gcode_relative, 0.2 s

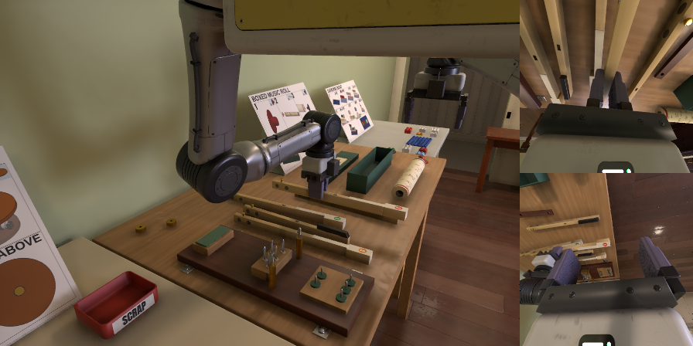R 517 24 270, 0 0 -100, 0 -100 0, 94. L 403 250 77, 0 0 -100, 100 -1 0, 12. Camera -351 -65 455, 78 51 -37, 54 -84 -1

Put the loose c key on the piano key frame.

T2 G91 G1 X-30.0 Y3.1 Z14.5 A0.0 B0.0 C0.0 S8.5
